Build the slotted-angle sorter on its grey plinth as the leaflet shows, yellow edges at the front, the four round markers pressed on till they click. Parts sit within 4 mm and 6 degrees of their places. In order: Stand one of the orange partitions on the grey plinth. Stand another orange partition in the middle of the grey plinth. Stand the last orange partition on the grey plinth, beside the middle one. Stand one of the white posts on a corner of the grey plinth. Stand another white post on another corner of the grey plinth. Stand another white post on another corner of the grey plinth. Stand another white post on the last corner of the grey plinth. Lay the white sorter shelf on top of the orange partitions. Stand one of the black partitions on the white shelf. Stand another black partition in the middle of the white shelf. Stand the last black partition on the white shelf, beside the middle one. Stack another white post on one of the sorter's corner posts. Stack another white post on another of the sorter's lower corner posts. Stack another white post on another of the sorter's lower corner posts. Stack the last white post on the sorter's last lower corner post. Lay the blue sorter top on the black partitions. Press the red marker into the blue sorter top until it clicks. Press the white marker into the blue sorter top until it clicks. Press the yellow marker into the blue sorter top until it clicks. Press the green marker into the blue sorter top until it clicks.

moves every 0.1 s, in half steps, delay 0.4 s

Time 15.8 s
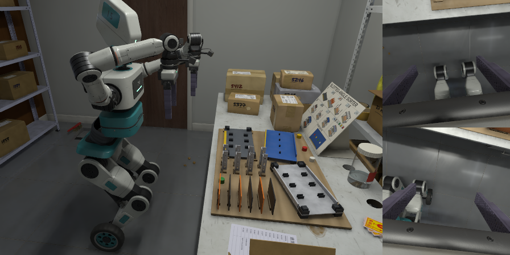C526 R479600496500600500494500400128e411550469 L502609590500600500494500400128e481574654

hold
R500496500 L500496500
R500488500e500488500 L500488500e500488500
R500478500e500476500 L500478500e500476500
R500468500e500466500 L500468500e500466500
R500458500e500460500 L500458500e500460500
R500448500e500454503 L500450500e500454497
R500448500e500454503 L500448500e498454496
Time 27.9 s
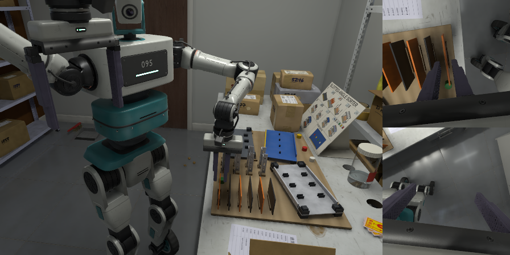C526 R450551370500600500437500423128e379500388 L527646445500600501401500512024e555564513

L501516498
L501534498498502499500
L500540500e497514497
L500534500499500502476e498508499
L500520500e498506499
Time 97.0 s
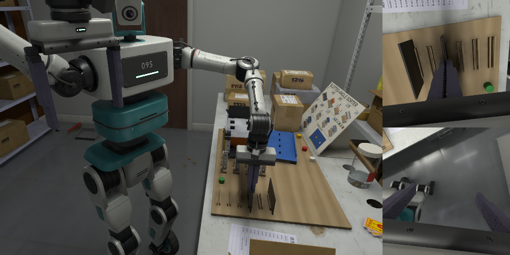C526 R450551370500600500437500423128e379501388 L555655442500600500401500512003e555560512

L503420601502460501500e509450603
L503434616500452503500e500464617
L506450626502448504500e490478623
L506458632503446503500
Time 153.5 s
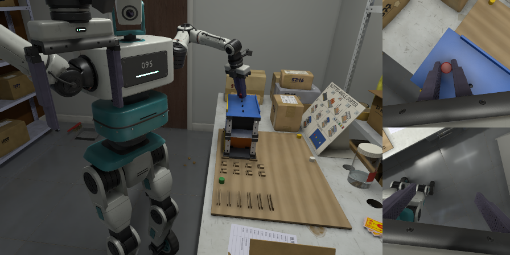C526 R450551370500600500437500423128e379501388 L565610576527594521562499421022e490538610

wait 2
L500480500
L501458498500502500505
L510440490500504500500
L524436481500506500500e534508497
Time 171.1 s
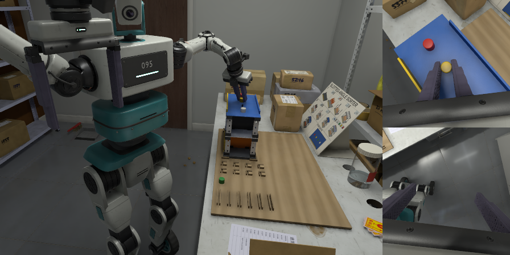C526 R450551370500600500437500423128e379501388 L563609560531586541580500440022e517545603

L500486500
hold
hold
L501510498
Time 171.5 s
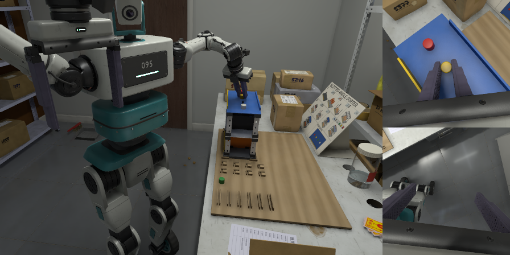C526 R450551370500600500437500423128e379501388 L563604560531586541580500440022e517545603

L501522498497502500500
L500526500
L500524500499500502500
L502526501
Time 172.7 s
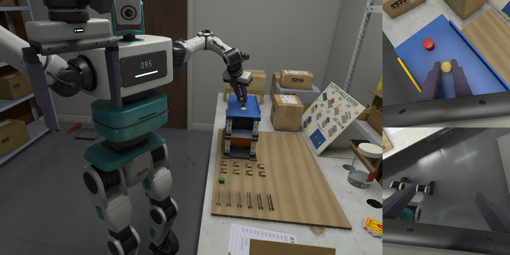C526 R450551370500600500437500423128e379501388 L563609560531586540580499440022e517544603

hold
hold
L500498500
hold
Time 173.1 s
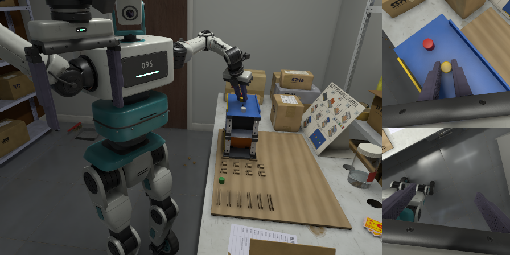C526 R450551370500600500437500423128e379501388 L563609560530587540580500440022e516545603

L500502500
L500506500500500500514
L500506500
hold
L498500499
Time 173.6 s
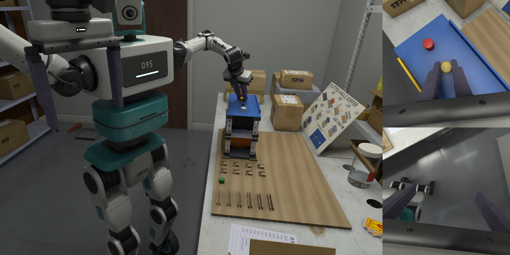C526 R450551370500600500437500423128e379501388 L563608560530587540580500440022e517545603

hold
hold
hold
hold
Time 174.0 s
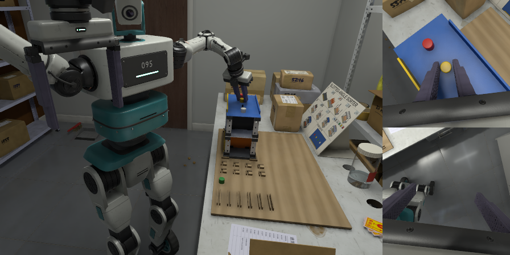C526 R450551370500600500437500423128e379501388 L563609560530587540580500440036e517545603

L500480500
L498462496500502500505
L490454474496506502500
L483456445493512505500
L474464409490522510500
L466476384487528513497
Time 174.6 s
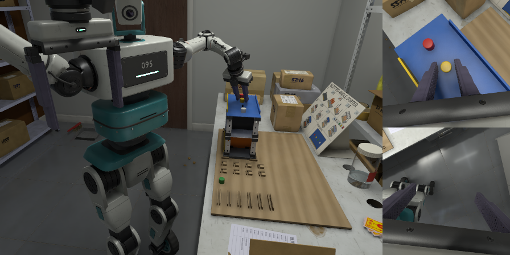C526 R450551370500600500437500423128e379501388 L563608560530587540580500440036e517545603

L466488390489526514500
L471494406490522512500
Re499500502 L473498413490522512500e558504442
L467500398490526515500
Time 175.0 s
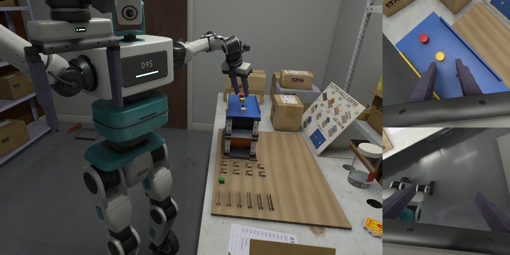C526 R450551370500600500437500423128e379501388 L559598548531590532573499432041e523547600

L462500379489530517500
L457512372489530520500
Re500500500 L458522378489530520500e550496407
L460536387490528518500e537498417
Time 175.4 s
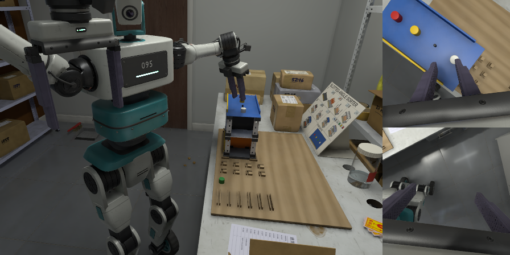C526 R450551370500600500437500423128e379501388 L552597526527594520560500420038e539550586

L466550400492526516500e526512423
L470564413493522515500
L474572427494518511500
L480578442495514509500
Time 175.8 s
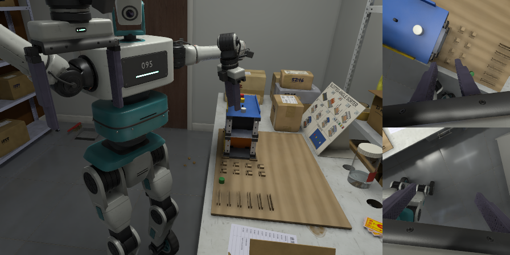C526 R450551370500600500437500423128e379501388 L543599500517598508540501408038e553550565

L485582455496512507500
L491582464495510506500
L492582472496508505500
L494580479497506503500
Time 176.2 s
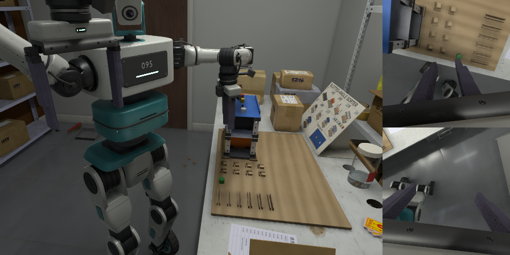C526 R450551370500600500437500423128e379501388 L537609483508600503526501403038e557555549

L495576483
L496572489499502502500
L498570493499502502500
L499568494
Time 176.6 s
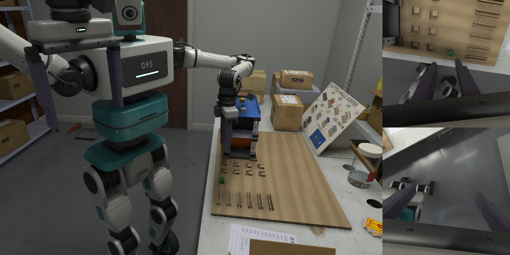C526 R450551370500600500437500423128e379501388 L533626473502600501517500402038e557564543

L498566496
L500556497
L500544500
L500526500499502502500
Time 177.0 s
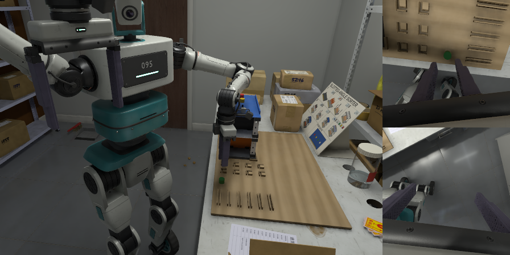C526 R450551370500600500437500423128e379501388 L532645470501600501515501401038e556572540

hold
L500500500500500500500
hold
hold
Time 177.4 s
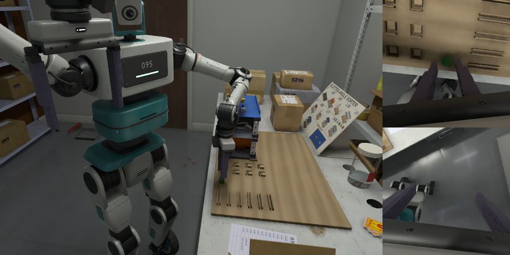C526 R450551370500600500437500423128e379501388 L532656469500600501514500401038e554577540

L500512500
L500528500
L500536500
L502532501498500499462
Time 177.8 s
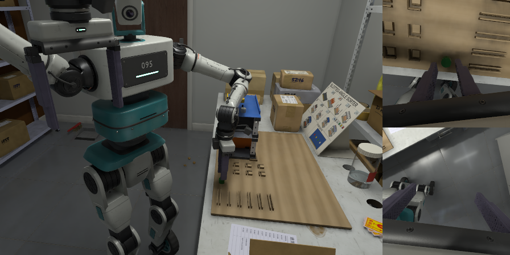C526 R450551370500600500437500423128e379501388 L532658469500600500514500401038e554578540

L499522502
hold
hold
hold
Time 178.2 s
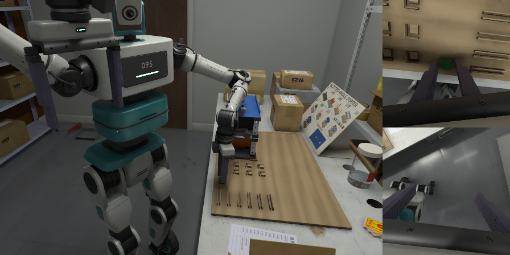C526 R450551370500600500437500423128e379501388 L532662469500600500514500401038e553580539

hold
hold
hold
L500478500
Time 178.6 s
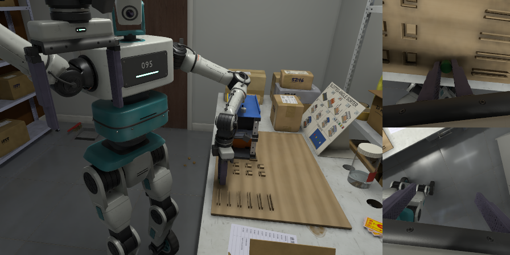C526 R450551370500600500437500423128e379501388 L532666469501600500514500401023e552581540

L502454501
L502422504e513462506
L504398508
L506382515
L508378525
L512380536
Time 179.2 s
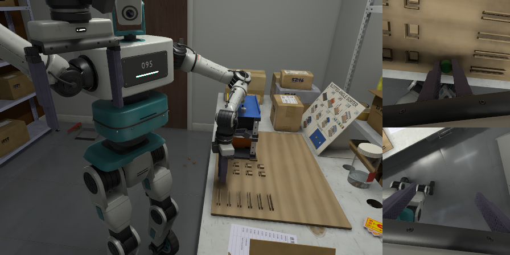C526 R450551370500600500437500423128e379501388 L532661469501600499514499401023e553580540

L518386548
L522394562e493444559
L526404576e484448577
L533418589e471456592
